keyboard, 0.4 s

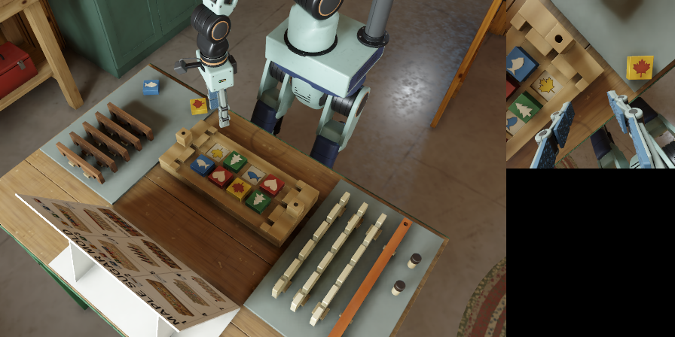R -85 902 810, 1 100 -1, -41 1 91, 60. Base. Camera 999, 1 82 57, 100 -1 0

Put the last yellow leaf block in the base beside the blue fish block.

> a46 f13 w64 e10
